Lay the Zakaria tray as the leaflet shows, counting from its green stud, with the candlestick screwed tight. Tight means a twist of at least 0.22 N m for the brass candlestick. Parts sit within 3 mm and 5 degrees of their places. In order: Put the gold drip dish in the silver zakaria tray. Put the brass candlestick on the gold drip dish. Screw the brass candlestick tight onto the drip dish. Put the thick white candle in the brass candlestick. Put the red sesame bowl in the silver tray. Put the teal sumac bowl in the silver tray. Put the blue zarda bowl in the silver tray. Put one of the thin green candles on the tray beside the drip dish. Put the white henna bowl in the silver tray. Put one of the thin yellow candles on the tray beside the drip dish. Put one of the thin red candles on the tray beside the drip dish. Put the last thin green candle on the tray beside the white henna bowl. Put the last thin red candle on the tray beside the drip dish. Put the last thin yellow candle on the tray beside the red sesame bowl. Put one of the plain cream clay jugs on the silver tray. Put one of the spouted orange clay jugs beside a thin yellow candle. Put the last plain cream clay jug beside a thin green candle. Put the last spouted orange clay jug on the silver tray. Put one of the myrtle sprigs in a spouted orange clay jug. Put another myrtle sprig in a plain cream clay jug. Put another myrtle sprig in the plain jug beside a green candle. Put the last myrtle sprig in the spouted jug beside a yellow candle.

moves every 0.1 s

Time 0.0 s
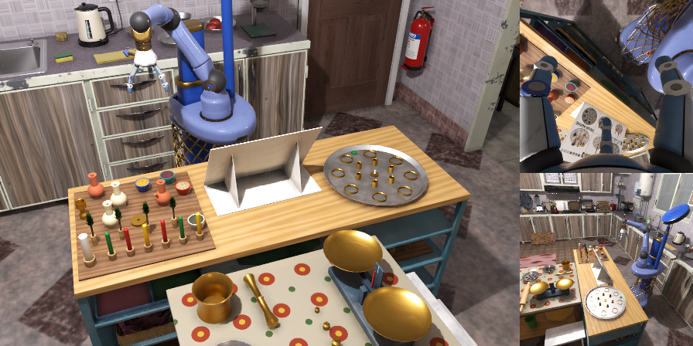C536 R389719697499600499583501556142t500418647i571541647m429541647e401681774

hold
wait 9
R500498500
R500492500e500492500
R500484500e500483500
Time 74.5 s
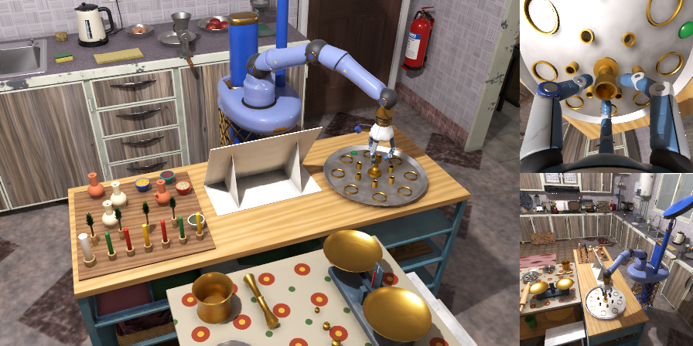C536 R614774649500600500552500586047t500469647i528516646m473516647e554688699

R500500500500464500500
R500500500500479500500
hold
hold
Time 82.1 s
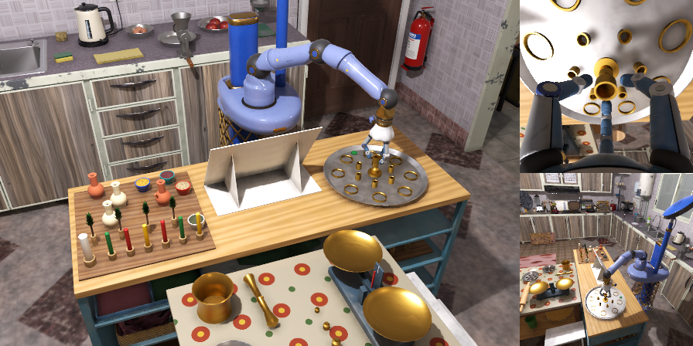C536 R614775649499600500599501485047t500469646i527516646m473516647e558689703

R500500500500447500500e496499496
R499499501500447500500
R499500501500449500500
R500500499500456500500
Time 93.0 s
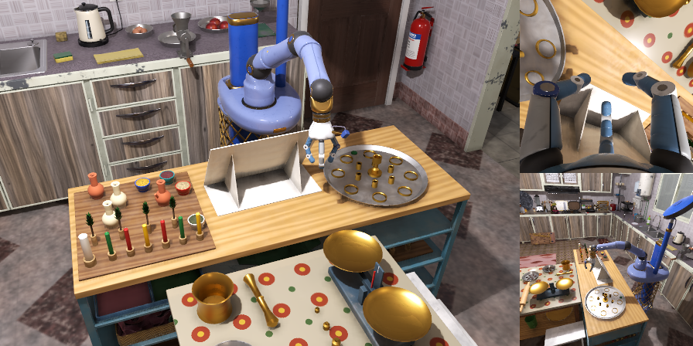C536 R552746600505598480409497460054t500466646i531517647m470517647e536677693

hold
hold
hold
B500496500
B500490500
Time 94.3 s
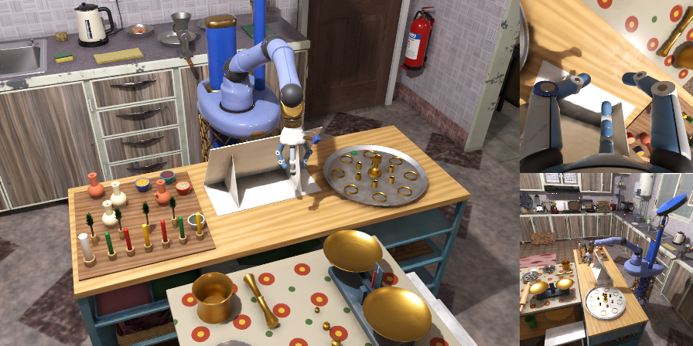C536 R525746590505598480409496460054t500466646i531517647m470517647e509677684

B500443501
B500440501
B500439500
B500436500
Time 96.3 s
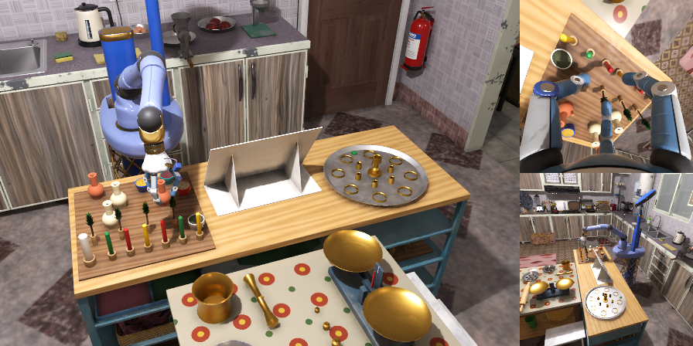C536 R421746553505598480409497459054t500466646i531517647m470517647e405677646

hold
hold
hold
hold
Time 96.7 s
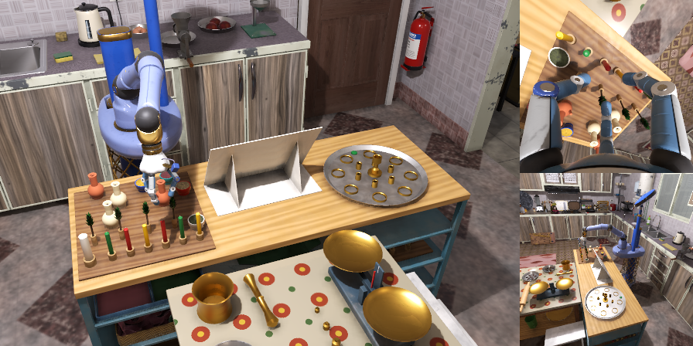C536 R420746553505598480409496459054t500466646i531517647m470517647e404677646

hold
hold
R491500496499500500500i499500500m501499500
R481501492m502499500
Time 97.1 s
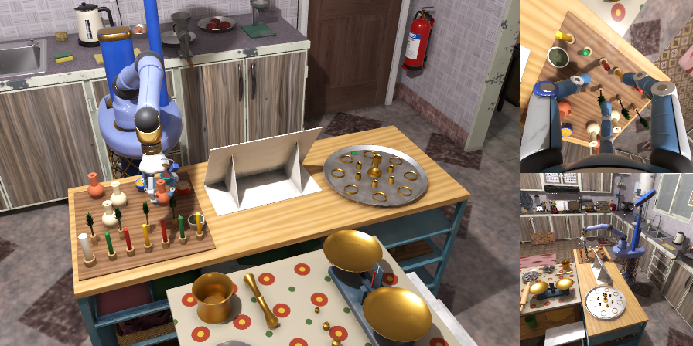C536 R418746552505598479409496459053t500466646i531517647m470517647e403677645

R471502488498500499500t500505499i492496498m508495498
R464502485497500499500t500501501i498499500m502499500
R457501482496500499500t500503500i496498499m505498499
R454502481496500499500t500510497i488493496m512493495
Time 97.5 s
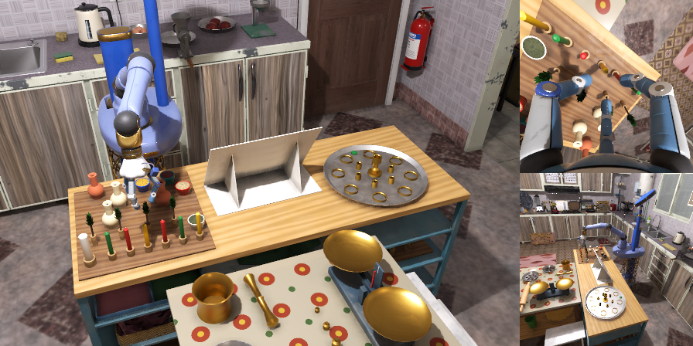C536 R403747546507597476409496459046t500468646i527515646m474515646e396676642

R454504480496501499500t500502500i498499500m502499500
R454505480496501499500t500499501i503502502m496502502
R454507480495500499500t500495502i507504503
R454508480495500499500m495503501
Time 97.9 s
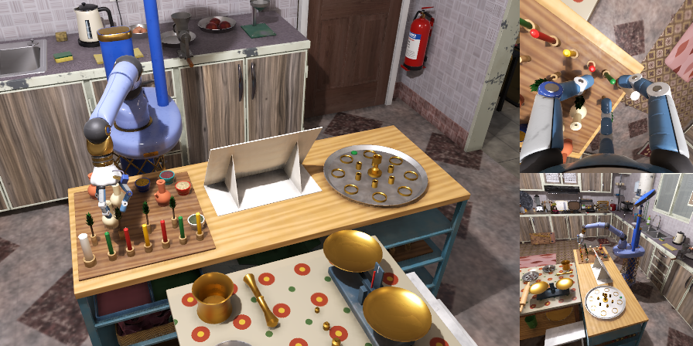C536 R383749537508595470409495460042t500470646i525515646m475514647e386678636

R454511480496500500500
R456514481496500500500
R466515485496500499500
R475515490
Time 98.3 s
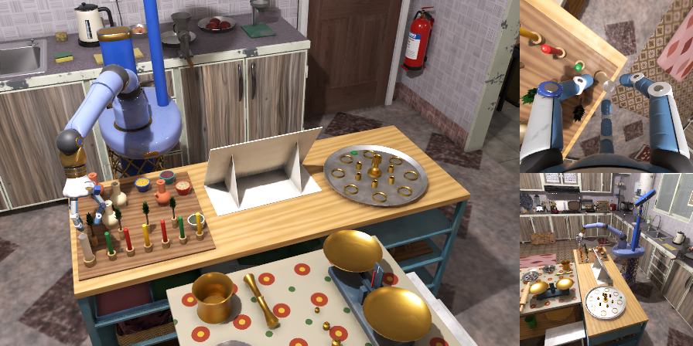C536 R365755529509593465409494460046t500469647i527515647m473515646e376683630

R487514495
R495510498
R500506500
hold
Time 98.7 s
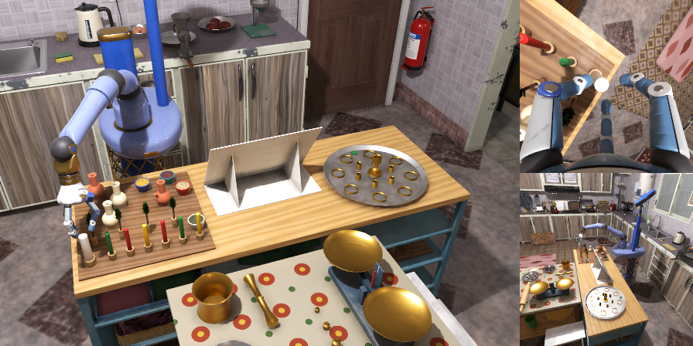C536 R362760528509593464409494460046t500469647i527515647m473516646e373686629

hold
R500499500
hold
hold
R501510501
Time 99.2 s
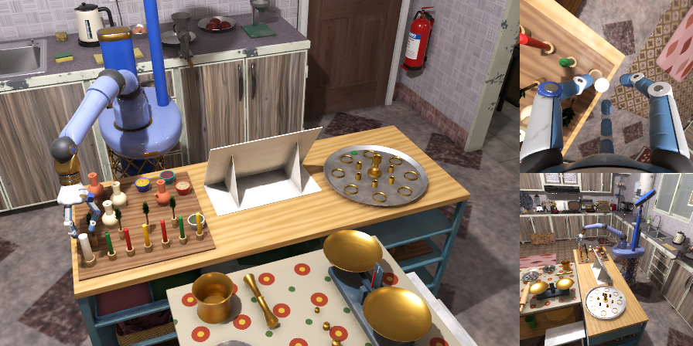C536 R362760528509593464409494460046t500469647i527515647m473516646e373686629

R502520503499500500500
R502518502e506503499
R501510501
R500505500
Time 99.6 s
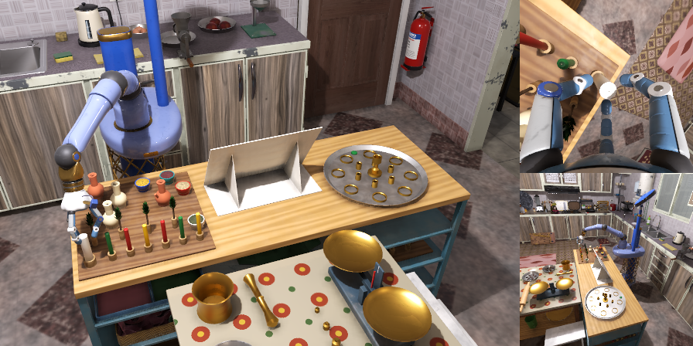C536 R363767528509593463409493460046t500469647i527515647m473516646e375687628

R499502500
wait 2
Rt500503500i497498500m502499500
Rt500505500i495497500m504498500
Rt500505500
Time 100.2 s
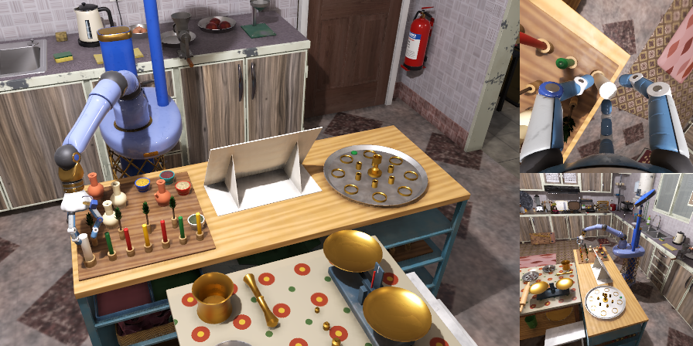C536 R362767528509593463409493460041t500472647i525514647m475515646e375687628

Rt500505500i495497500m504498500
Rt500505500i495497500m504497500
Rt500505500i495497500m504497500
Rt500505500i495497500m504497500
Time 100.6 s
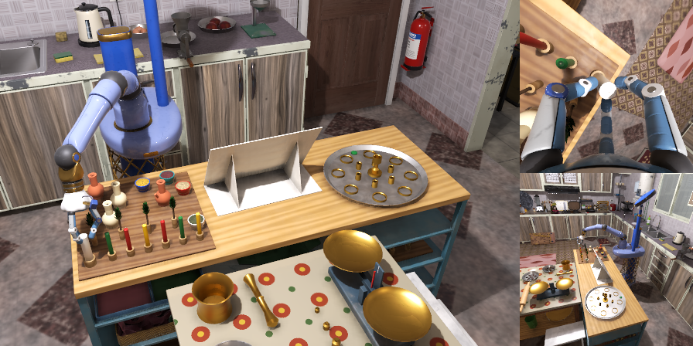C536 R362767528509593463409493460029t500478647i519511647m479512646e375687628

Rt500505500i495497500m504498500
Rt500505500i495497500m504498500
Rt500501500i498499499m501500500
Rt500504498i493496496m505497497
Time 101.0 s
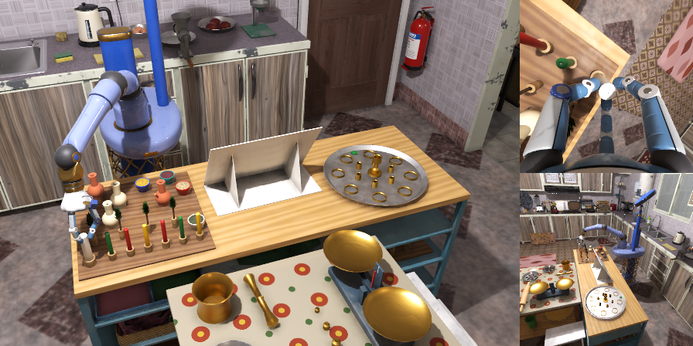C536 R362767528509593463409493460024t500481647i517510648m481511647e375687628

Rt500507496i489493494m509494495
Rt500509495i487492493m511493494
Rt500509496i488493494m511494495
Rt500507497i491494495m509495496
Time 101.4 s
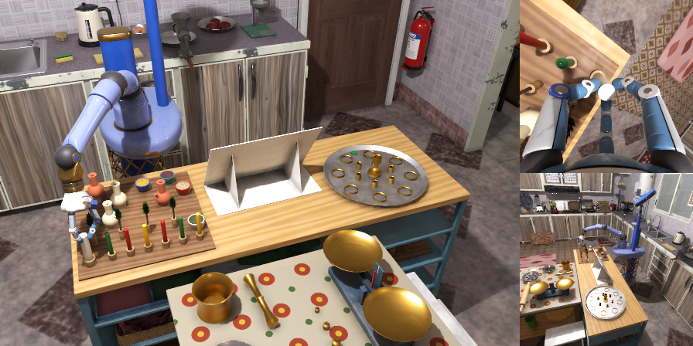C536 R362767528509593463408493460022t500481646i515509647m482510646e375687628

Rt500506498i493495496m507496497
hold
R500498500
R500493500
R500486500
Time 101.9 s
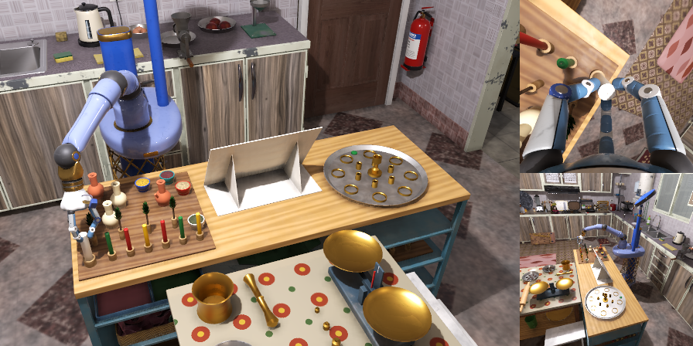C536 R362765528509593463409493460022t500481647i516509647m482510646e375687628

R501477500
R505468500
R517464498500498500500
R529464496501496500500t500508497i491494496m509495497
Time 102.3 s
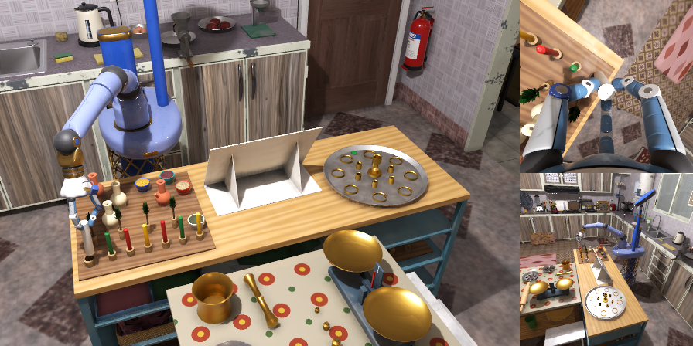C536 R367752528510593463409493458022t500481647i516509646m482510646e376683630

R537468496501495501500t500509496i490494495m510494496
R540470496501495501500m510494495
R542471500501495501500
R542474506501495500500i490493495
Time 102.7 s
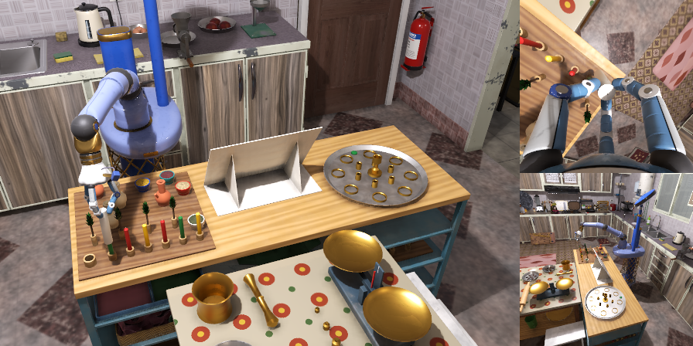C536 R385739527511593466413492452022t500481646i515509646m483510646e380685630

R542476514501495500500
R539478522501495500500
R537480528501495500500
R534482532501495500500
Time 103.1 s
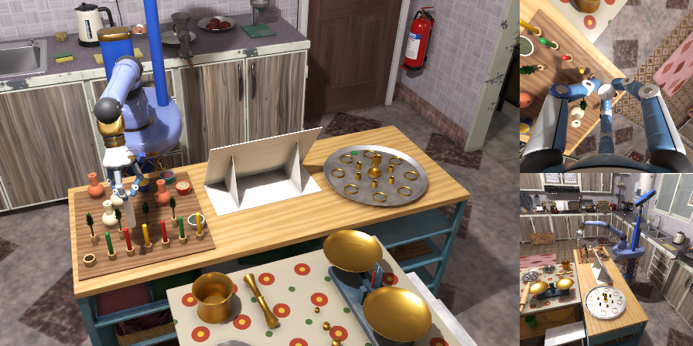C536 R402730537513594468417493445022t500481646i516509646m483510646e388677637

R531485534502495501500
R528487534502495501500e517477529
R522490529501496501500e513482525
R516493523501497500500e507487519
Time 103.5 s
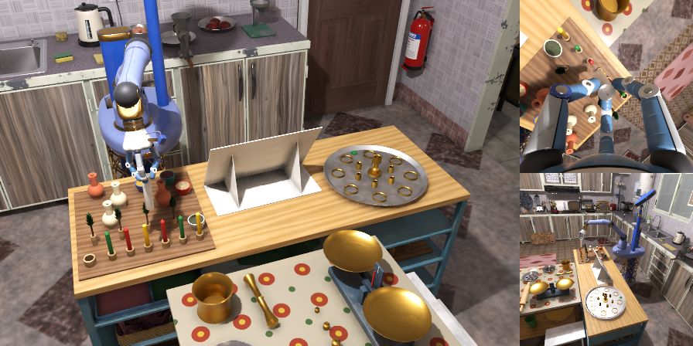C536 R413725550514594469420492440022t500481646i516509646m483510646e395667650

R508497513
R502499504501499500500i491494496m508494496
Rt500506497i493496497m506495497
hold
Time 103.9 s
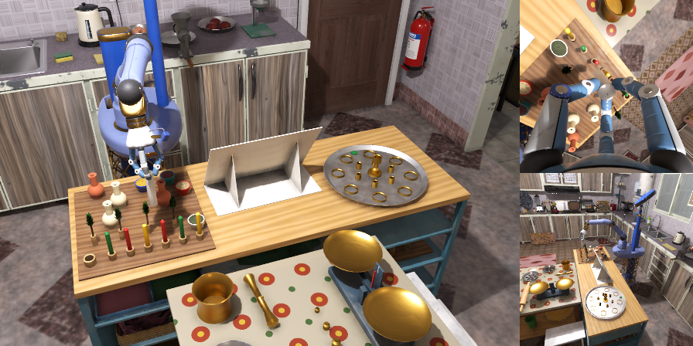C536 R414724552514594470421493439022t500481646i516509647m482510646e396665652

Ri493495497
B500503500
B500508500
B500514499
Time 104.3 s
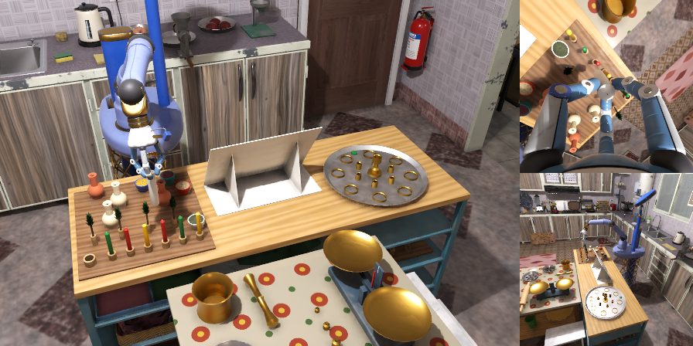C536 R416724553514594470421493439022t500481646i516509647m482509646e397665652

B500519499
B500525499
B500530499
B500535499
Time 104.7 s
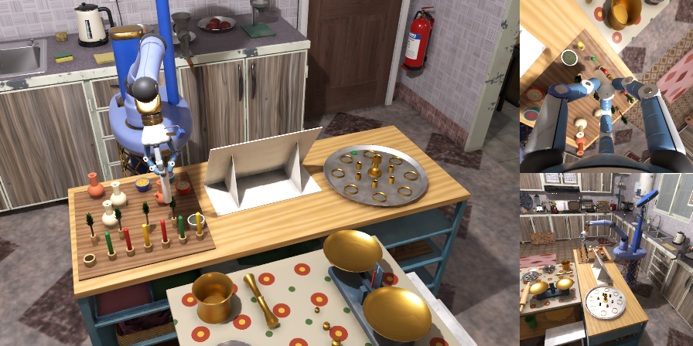C536 R427724557514594470421493439022t500481646i516509647m482509646e407665656

B500540499
B500544499
B500547499
B499550498
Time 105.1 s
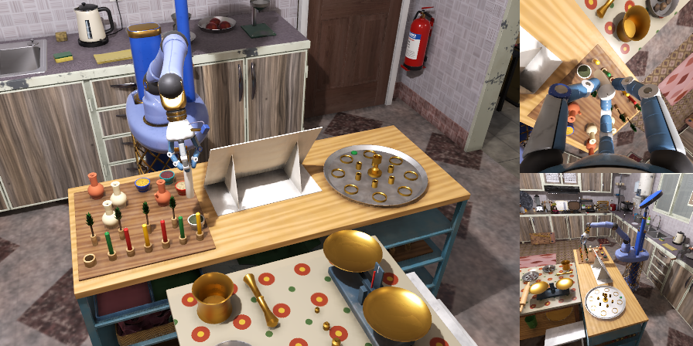C536 R445724563514594470421493439022t500481646i516509647m482509646e424665662

B499552498
B500555498
B500556498
R501500500 B500556498
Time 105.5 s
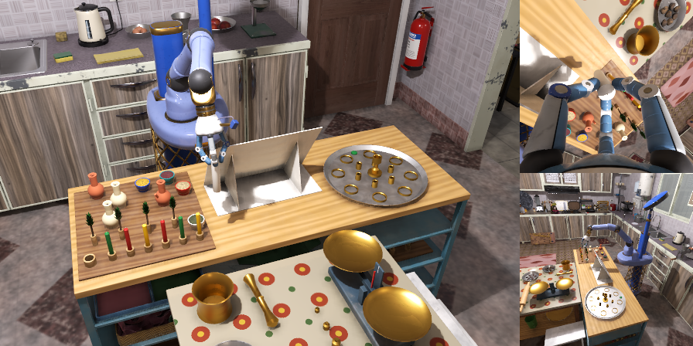C536 R466724571514594470420493440022t500481646i516509647m482509646e445665670

B500556499
B500555499
B500554498
B500551498
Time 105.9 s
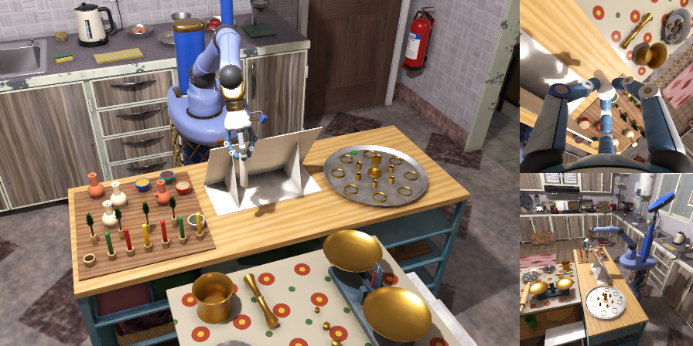C536 R487724578514594470420493440022t500481646i516509647m482509646e468665677

B500549498
B500545499
Ri494495497m507496497 B500542499
B500538499
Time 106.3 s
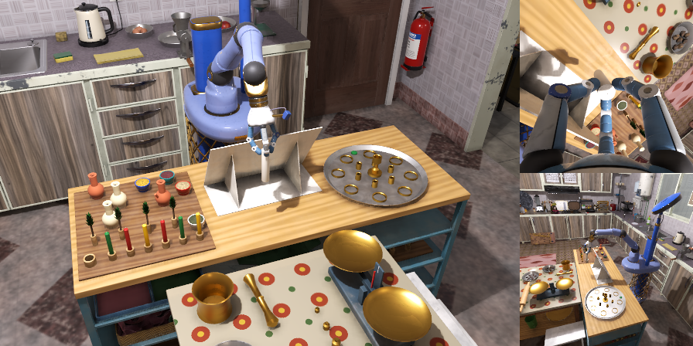C536 R505724584514594470420493441022t500481646i516509647m482509646e486665684

B500533499
B500528499
B500523499
B500517499
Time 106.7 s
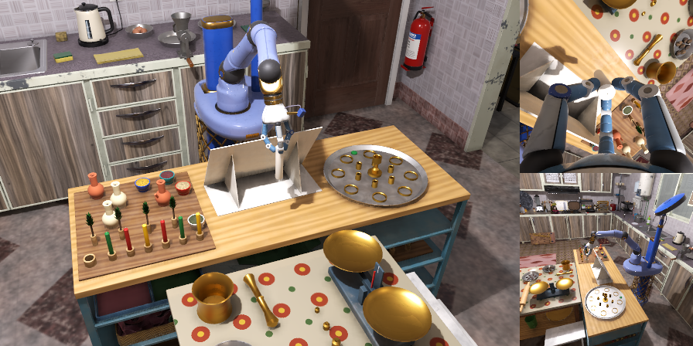C536 R516724588514594470420493441022t500481646i516509647m482510646e498665688

B500512500
hold
hold
hold
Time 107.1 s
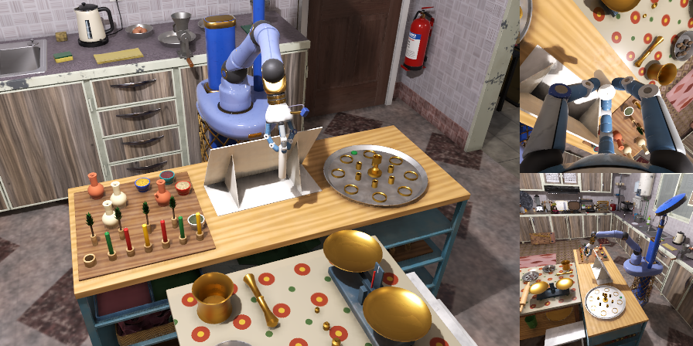C536 R517724588514594470420493441022t500481646i516509647m482510646e501665689

hold
hold
hold
R505496503500499500500
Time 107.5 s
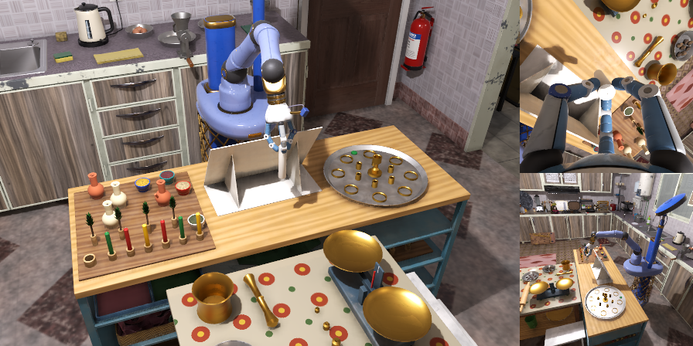C536 R517724588514594470420493441022t500481646i516509647m482510646e501665689

R512493508500498500500
R521493514500497500500
R529495519501496501500
R536497524501495501500
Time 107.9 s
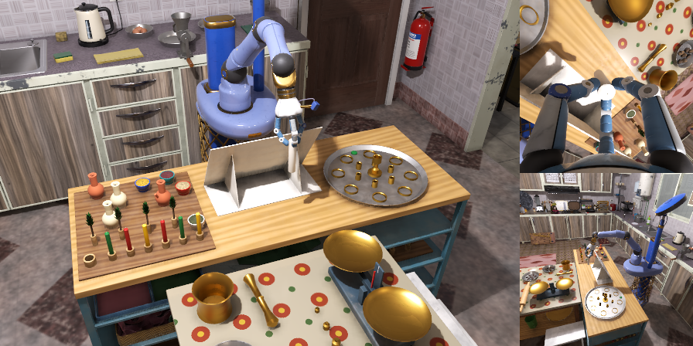C536 R528722595514595471423493437022t500481646i516509647m483510646e503663693

R542499527501494500500
R543500529501494500500
R544501529501494501500
R544502529501494501500
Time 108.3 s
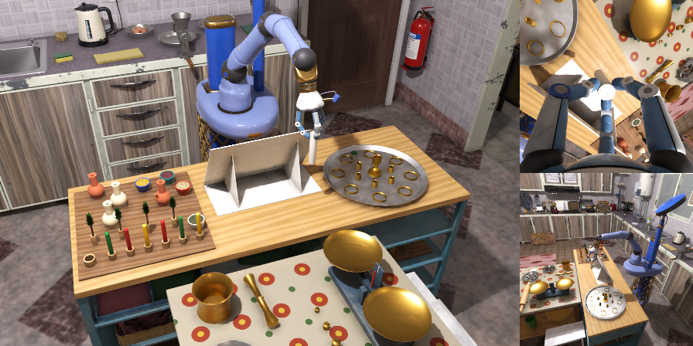C536 R547722607516595473429492430022t500481646i516509647m483510646e509661700

R544503529502493500500
R544503528501493500500
R543504527501494500500t500508497m507494496
R544506528501494500500
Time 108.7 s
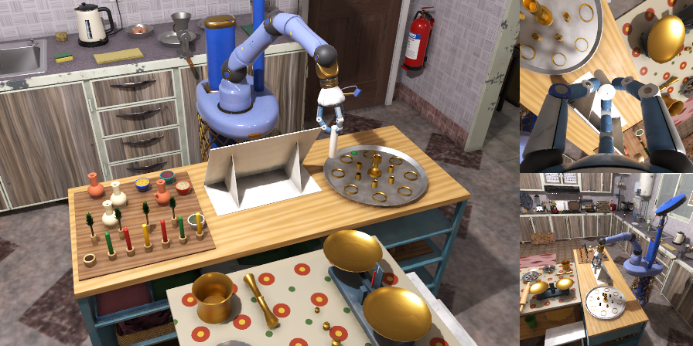C536 R566724620518596477436493423022t500481646i516509647m482509646e515662705

R543509528501494500500
R543511528501494500500t500507497i494495497m506495497e518509511
R542512528501494500500
R543512527500493499500
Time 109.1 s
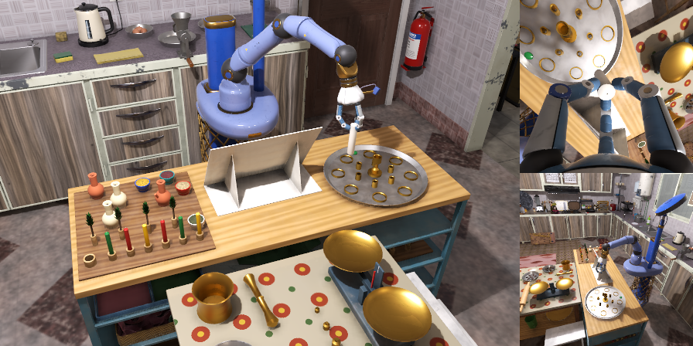C536 R585729632520596479444494418022t500481646i516509647m482509646e522665709

R542512527500493499500
R542513527500494500500t500508497i493495497m507494496
R542514527501494500500t500509496i492494496m508494495
R540515526501494499500t500510496i491493495m510493495
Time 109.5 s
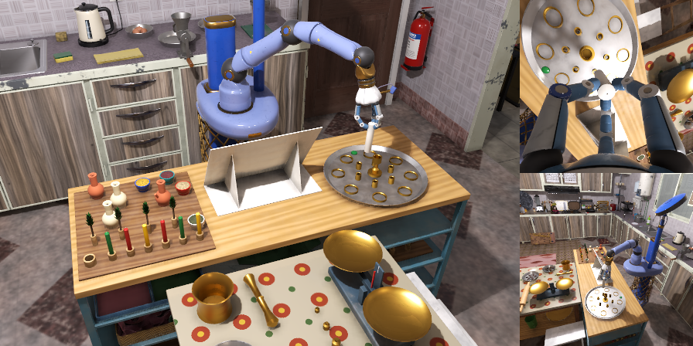C536 R604735644521596482452495413022t500481646i516508647m482509646e530672711

R535516523500494499500
R525518516500496499500
R514518509
R506513503
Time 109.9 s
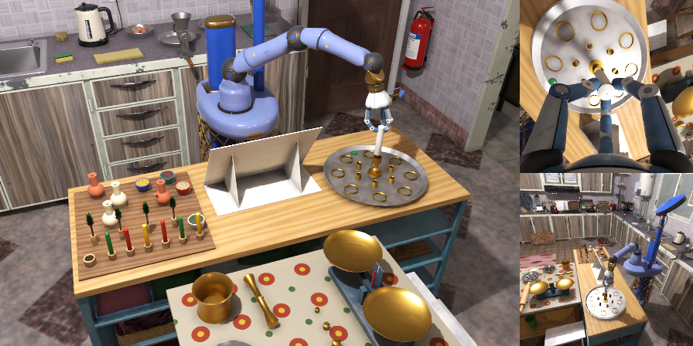C536 R613743650523596483455495411021t500481646i516508646m483509646e536678712

R501506501
R500502500
hold
Rt500507497i495496498m506496497
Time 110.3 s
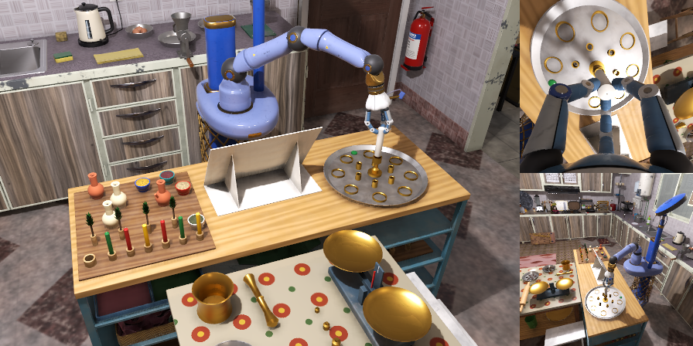C536 R614744650523596483455495411021t500481646i516508646m483509646e536679712

hold
hold
R500500499i494495497
R501501498501500501500
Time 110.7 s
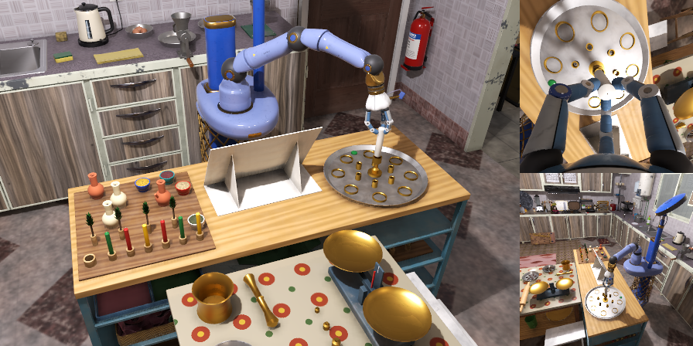C536 R614744649523596483456495411022t500481646i516509647m483509646e536679712

R501502498502500501500
R500502498
R500503500
R500504501
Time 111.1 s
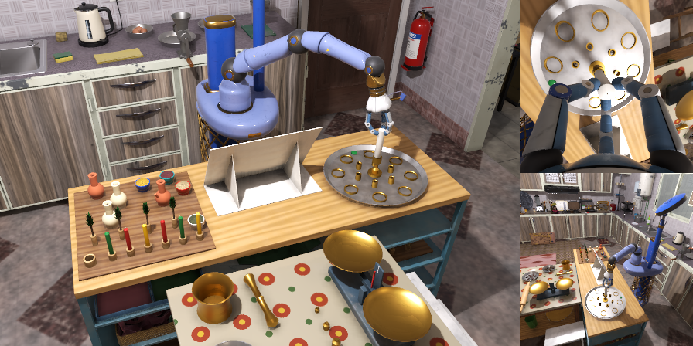C536 R614745649522596485455496411022t500481646i516509647m483509646e537681710

R500505500
R499505500
R499505500
R500505500
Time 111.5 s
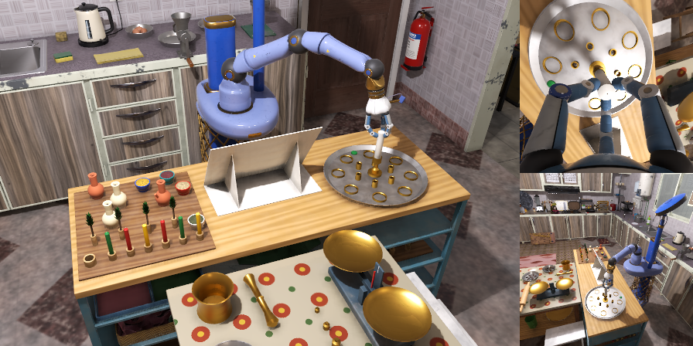C536 R614748649522596485456496410022t500481646i516509647m483509646e537681710

R500505500
R500505500
R500505500
R500505500
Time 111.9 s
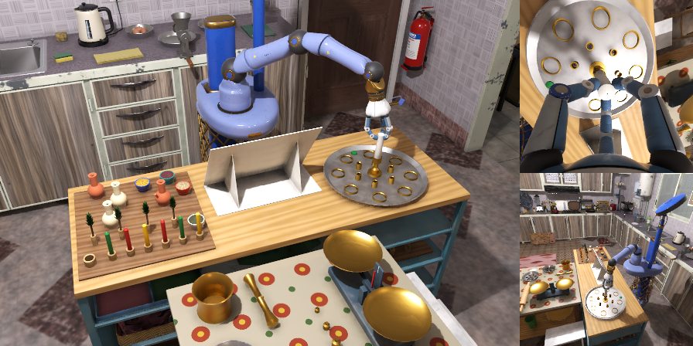C536 R614750649522596485456496411022t500481646i516509647m483509646e537682710

R500505500
R500505500
R499505500
R500499500t500508497i493495497m506494497
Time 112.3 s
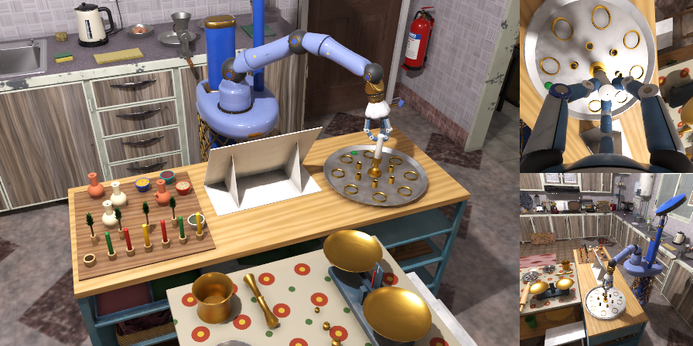C536 R614752649523596485456496411022t500481646i516508647m483510646e538682711

Ri492495496m506494497
hold
hold
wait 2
Rt500505498i495497498m505497498
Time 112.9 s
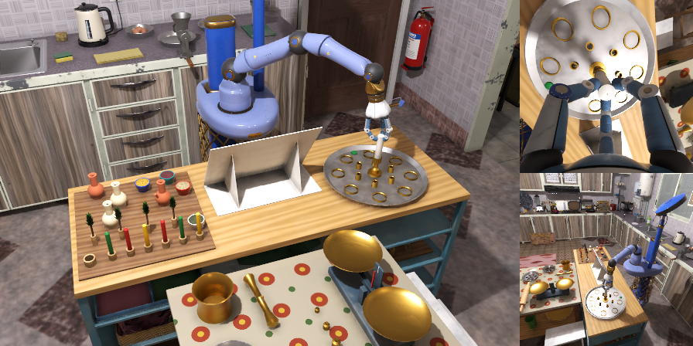C536 R614751649522596485456496411023t500481646i516509647m482510646e538682710

Rt500501500i499499500m501499500
Rt500499500i501500500m499500500
Rt500498500i501501500m499500500
R500499500t500498499i502501499m498501499
Rt500498500i502501500m498501500
Rt500494500i507504500m494504500
Rt500488501i511507500m489507501
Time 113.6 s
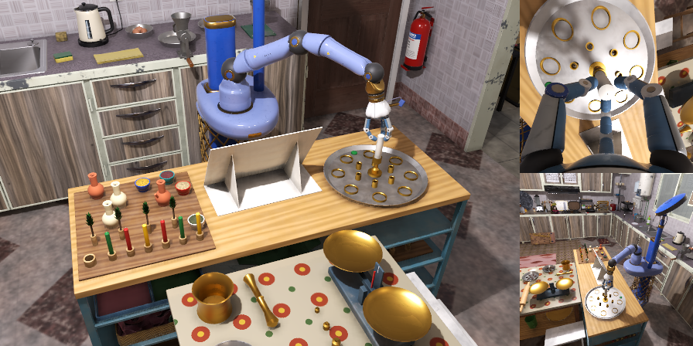C536 R614751649522596485456496411033t500475647i521512647m478512646e538682710

Rt500484500i515509499m486509500
Rt500483500i515509500m485509501
Rm490506500
Ri506504500m495503500
